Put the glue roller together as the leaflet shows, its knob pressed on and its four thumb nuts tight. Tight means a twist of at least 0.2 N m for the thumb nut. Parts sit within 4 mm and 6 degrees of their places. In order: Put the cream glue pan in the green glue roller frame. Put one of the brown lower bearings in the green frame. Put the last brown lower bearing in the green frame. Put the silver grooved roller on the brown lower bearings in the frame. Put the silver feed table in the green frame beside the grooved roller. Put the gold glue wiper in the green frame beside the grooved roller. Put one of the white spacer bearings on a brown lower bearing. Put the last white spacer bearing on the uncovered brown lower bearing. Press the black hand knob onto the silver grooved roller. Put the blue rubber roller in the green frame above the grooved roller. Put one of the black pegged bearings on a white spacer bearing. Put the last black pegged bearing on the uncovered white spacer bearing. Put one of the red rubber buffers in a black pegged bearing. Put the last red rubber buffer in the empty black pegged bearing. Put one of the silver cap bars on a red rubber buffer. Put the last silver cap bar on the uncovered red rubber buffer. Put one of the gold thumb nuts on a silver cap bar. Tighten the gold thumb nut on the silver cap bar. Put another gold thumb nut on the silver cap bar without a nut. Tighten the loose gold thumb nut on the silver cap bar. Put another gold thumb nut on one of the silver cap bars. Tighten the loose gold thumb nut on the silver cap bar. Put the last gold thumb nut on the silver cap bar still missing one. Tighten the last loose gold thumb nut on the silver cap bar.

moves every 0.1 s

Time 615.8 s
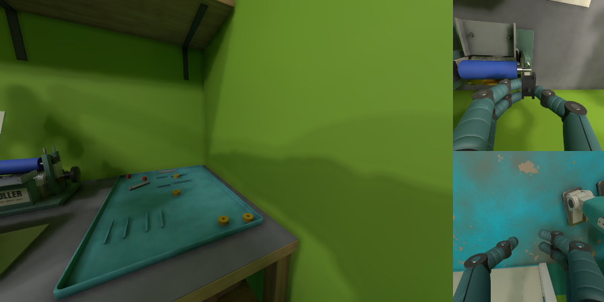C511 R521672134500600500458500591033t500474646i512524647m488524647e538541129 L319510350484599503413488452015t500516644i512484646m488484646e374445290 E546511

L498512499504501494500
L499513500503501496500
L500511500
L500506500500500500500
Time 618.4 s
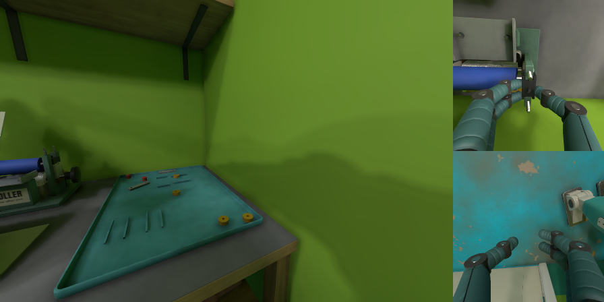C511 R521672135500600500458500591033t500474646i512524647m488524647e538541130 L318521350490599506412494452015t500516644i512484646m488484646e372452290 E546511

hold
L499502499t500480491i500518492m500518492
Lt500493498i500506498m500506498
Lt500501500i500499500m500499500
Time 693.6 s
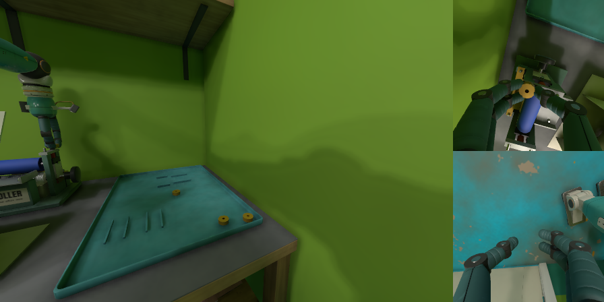C511 R521672135500600500458500591033t500474646i512524647m488524647e539541129 L351515373498600506562506422013t500515644i512484645m488486645e376456299 E546511

hold
hold
L499502499500500500500
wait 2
Lt500483493i500517493m500514494
Lt500494498i500506498m500505498
Lt500501500i500499500m500499500
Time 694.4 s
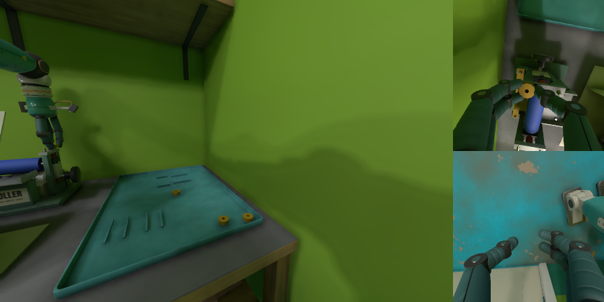C511 R521672135500600500458500591033t500474646i512524647m488524647e538541129 L351515373498600506556506418015t500516644i512483646m488485645e376456299 E546511

Lt500502500i500498500m500498500
Lt500503500i500498500m500497500
Lt500504500i500497500m500496500
Lt500507501i500496500m500493501
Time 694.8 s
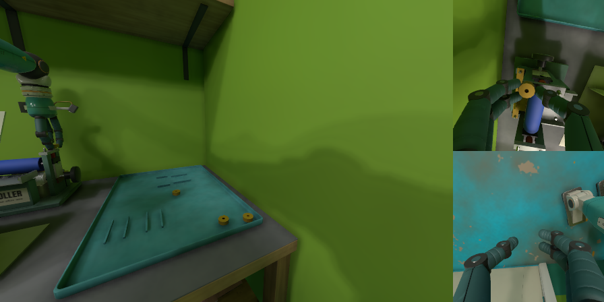C511 R521672135500600500458500591033t500474646i512524647m488524647e539541129 L351515373498600506556506418020t500518644i512480646m488482645e376456299 E546511

Lt500509501i500495500
Lt500509502m500496501
Lt500509502i500499501m500498501
L501501500500498500500m500498501e499503500
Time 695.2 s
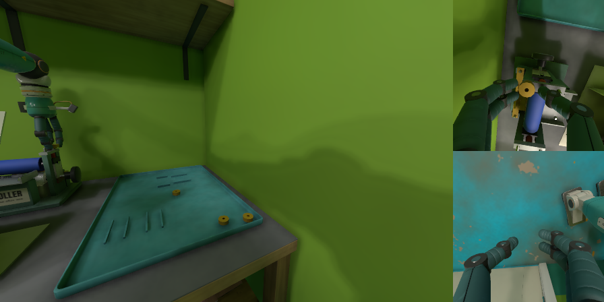C511 R521672135500600500458500591033t500474646i512524647m488524647e539541129 L350515373498600506557506418032t500525644i512475646m488477646e376456299 E546511

L501501500500486499500t500507503e499504501
L501501501500471498500t500506502
L501501502500457497500t500505502
L502501503500448497500
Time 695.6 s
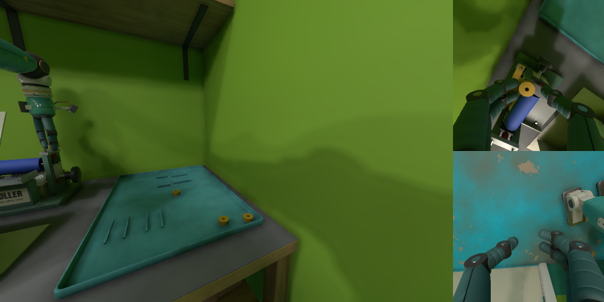C511 R521672134500600500458500591033t500474646i512524647m488524647e538541130 L351515373499600504589503454037t500530646i512476647m488476647e376456300 E546511

L501500503499443498500t500502501e504500505
L501499502499443498500t500497499
L500499502500443498500t500495499
L500499501499444498500
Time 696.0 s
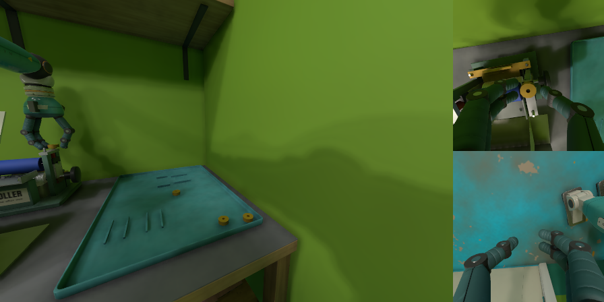C511 R521672135500600500458500591033t500474646i512524647m488524647e538541129 L351515373499600503596500527036t500528646i512476647m488476647e378455302 E546511

L500500501499444498500
L500500502499443499500e504499506
L499500502499443499500
L499500501499444499500
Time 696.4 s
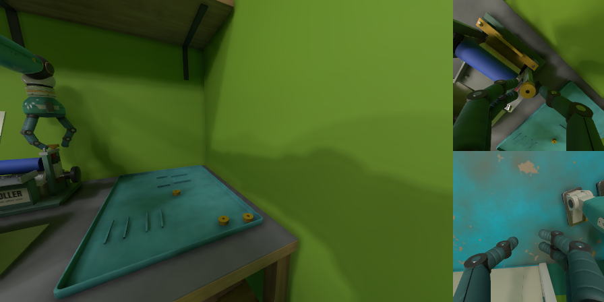C511 R521672135500600500458500591033t500474646i512524647m488524647e539541129 L351515374501600501533499594033t500526646i512476647m488476647e380454305 E546511

L498500500499444500500e502499503
L499500500500443500500
L499500500500443500500
L498500499499443500500
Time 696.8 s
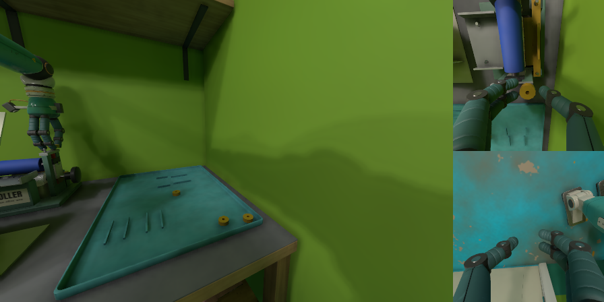C511 R521672135500600500458500591033t500474646i512524647m488524647e538541130 L350515374500600500451500587033t500526646i512476647m488476647e380453306 E546511

L499500500500443500500e501499501
L499500500500444500500
L500500499500444500500
L500499499500443500500e499498499
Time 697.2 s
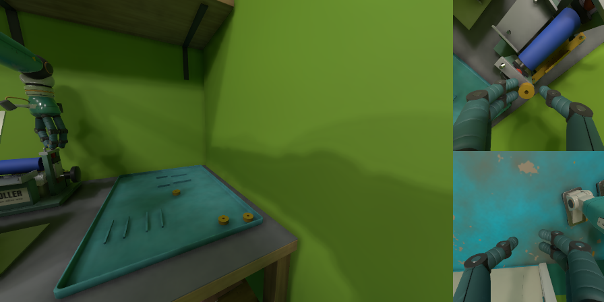C511 R521672135500600500458500591033t500474646i512524647m488524647e539541129 L350515374500600500402500521033t500526646i512476647m488476647e381451306 E546511

L500500499500443500500
L500500499500444500500
L501500498500443500500
L501500498500443499500e499498499
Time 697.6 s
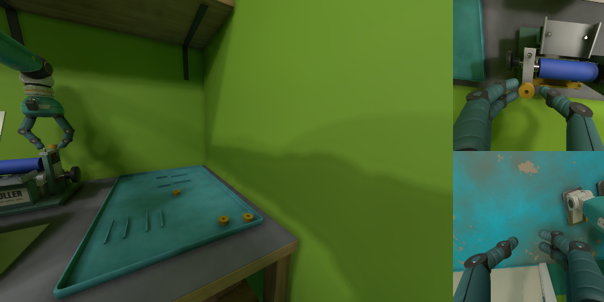C511 R521672135500600500458500591033t500474646i512524647m488524647e539541129 L350515373500600500420500440033t500526646i512476647m488476647e381450305 E546511

L500500499500443499500
L501500500500444500500
L501500500500451500500
L501500500500460500500e500500501
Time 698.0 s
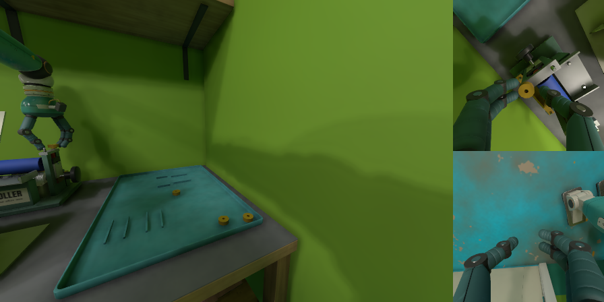C511 R521672135500600500458500591033t500474646i512524647m488524647e538541129 L350515373500600500485500401033t500526646i512476647m488476647e381448305 E546511

L501500500500476500500
L500500500
hold
hold
Lt500495500i500505500m500504500
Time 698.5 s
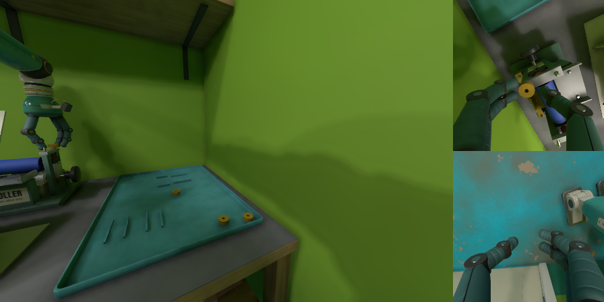C511 R521672135500600500458500591033t500474646i512524647m488524647e539540129 L350514373500600500499500400033t500526646i512476647m488476647e381448305 E546511

Lt500487500i500512500m500512500
Lt500492497i500506498m500506498
L500500501500502500500t500497500i500501500m500502500
L500500500500514500500t500495498i500505498m500503499
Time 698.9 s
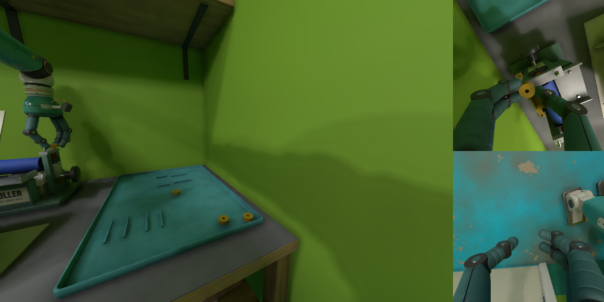C511 R521672134500600500458500591033t500474646i512524647m488524647e539540129 L350515373500600500498500400020t500518645i512481647m488482646e381448305 E546511

L500499500500529500500t500484495i500514496m500512497
L499499500500542500500t500474487i500522491m500520492
L499500500500552500500t500471484i500524490m500523490e498504500
L499499500500556500500t500473485i500522491m500521491
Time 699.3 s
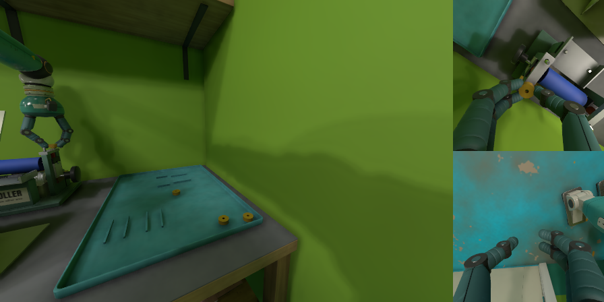C511 R522672135500600500458500591033t500474646i512524647m488524647e539541129 L350515373500600500442500418014t500515645i512484646m488485646e381449305 E546511

L500499501500556500500t500474486
L500499501500557501500t500475487i500521491m500520491e500504501
L501498501500558500500t500478489i500518493m500518493
L501499500500557500500t500475487i500520491m500519491
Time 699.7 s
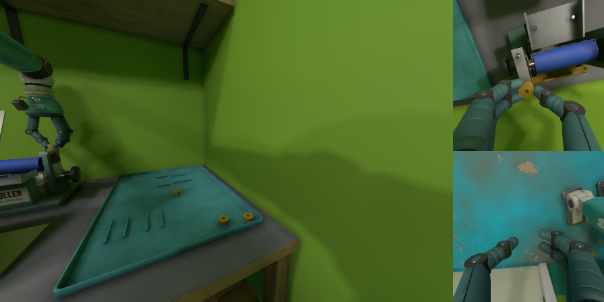C511 R521671134500600500458500591033t500474646i512524647m488524647e539540129 L350514374500600500401500490014t500515645i512484646m488485646e381451306 E546511

L501499500500557500500i500520492
L501499500500557500500t500476488m500519492e499504499
L501499500500556501500i500519492
L501499500500556500500
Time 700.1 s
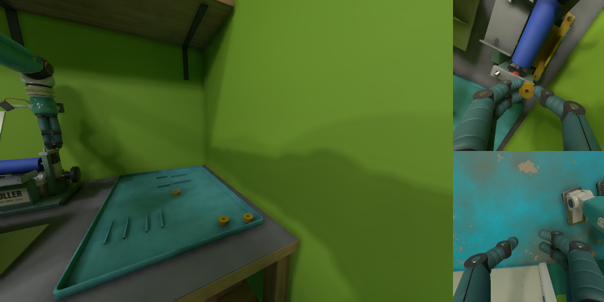C511 R522672135500600500458500591033t500474646i512524647m488524647e539541129 L350515374500600500427500568014t500515645i512484646m488485646e381452306 E546511

L501499500500557500500
L501499500500558500500e499505498
L501500499501557500500
L501500499501556500500
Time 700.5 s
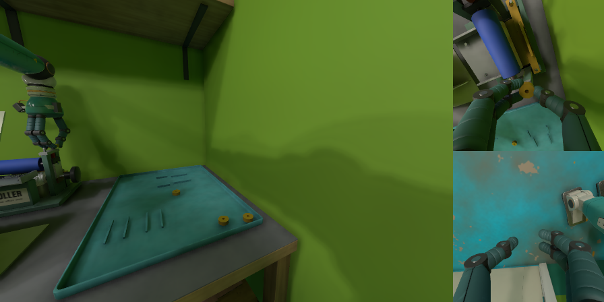C511 R521672134500600500458500591033t500474646i512524647m488524647e538541129 L351515374501600500504500600013t500515645i512484646m488485646e380454306 E546511

L501499499500557501500
L501499499500557501500e498503498
L501499499500557500500
L500499499500557499500
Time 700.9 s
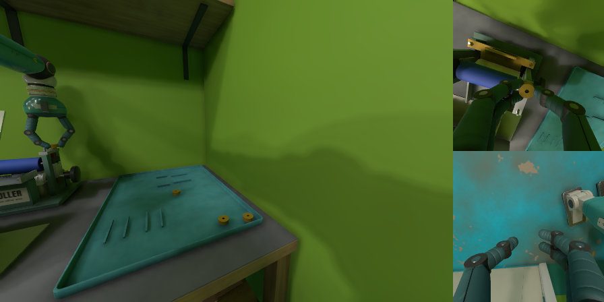C511 R521672134500600500458500591033t500474646i512524647m488524647e539540129 L351515374500600500578500563013t500515645i512484646m488485646e380454305 E546511

L500499499500557500500
L500499499501557500500e497503497
L499499498500557500500t500477489i500518493m500518492
L499500499500557500500
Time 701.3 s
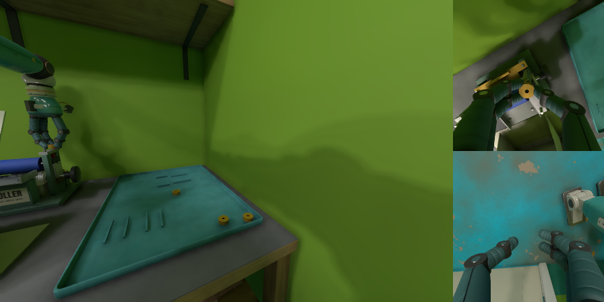C511 R522672135500600500458500591033t500474646i512524647m488524647e539540129 L351515374500600500599500483014t500515645i512484646m488485646e379455304 E546511

L499500499500556500500e499504499
L499499499500550500500
L499500499500541500500
L499500500500524500500t500479490i500516494m500516493
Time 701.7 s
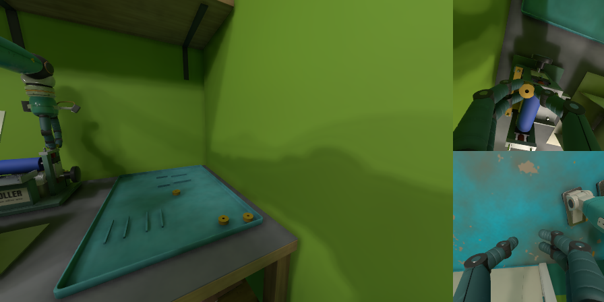C511 R521672134500600500458500591033t500474646i512524647m488524647e539540129 L351515373500600500561500421014t500515645i512484646m488485646e379456304 E546511

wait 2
Lt500477489i500517493m500518492
Lt500482492i500513495m500513494
Lt500494498i500505499m500505499
Lt500501500i500499500m500499500
Lt500502500i500498500m500498500
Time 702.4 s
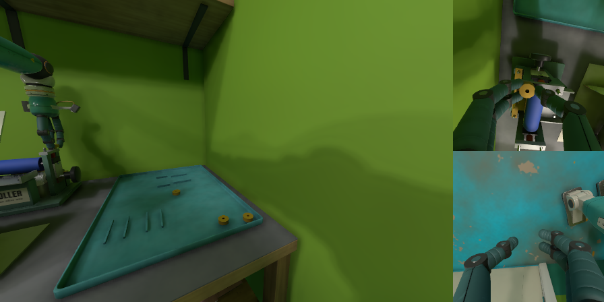C511 R521672135500600500458500591033t500474646i512524647m488524647e539541129 L351515373500600500556500417016t500517646i512483647m488485646e379456304 E546511

L500500500t500503500i500497500m500497500
Lt500503500i500496500m500496500
Lt500507500i500493500m500492500
Lm500494500
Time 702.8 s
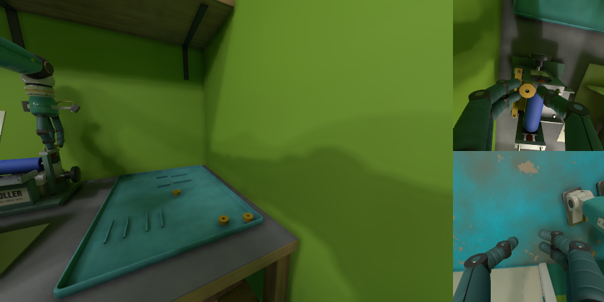C511 R521672135500600500458500591033t500474646i512524647m488524647e539541129 L351515373500600500556500417028t500523646i512478647m488478646e379456304 E546511

Lt500504500
Li500499500
L500500500500498500500
L501500500500486500500
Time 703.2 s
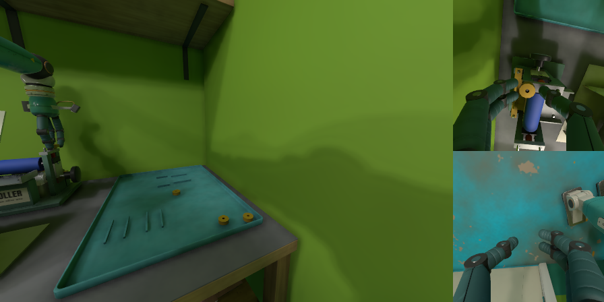C511 R521672135500600500458500591033t500474646i512524647m488524647e539541129 L351515373500600500559500419033t500525646i512475647m488476646e379456304 E546511

L501499500500471500500
L501499500500457500500e499501500
L501500501500448500500
L500500501500444500500
